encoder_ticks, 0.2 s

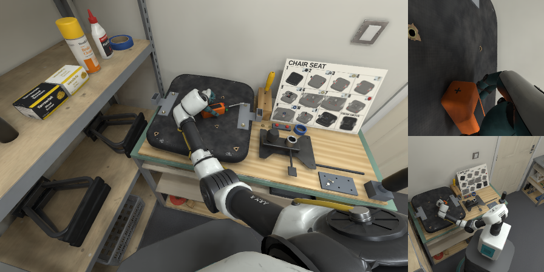R joints 36 -8 66 -46 -63 -5, 631 -280 127, 1 -67 -74, 100 1 0, 67, tips 15 6 125, 24 88 125, 6 88 125, -10 41 66, -21 39 59. Torso joints 381. Base. Head -20 50. Camera 74 -29 677, 59 -22 -78, -34 -94 1
2453,1954,2795,1520,1334,1989,67,15,6,125,24,88,125,6,88,125,-10,41,66,-21,39,59,381,0,0,2048,1821,2617

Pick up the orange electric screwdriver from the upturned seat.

2453,1955,2786,1518,1342,1996,67,15,6,125,24,88,125,6,88,125,-10,41,66,-21,39,59,381,0,0,2048,1822,2617
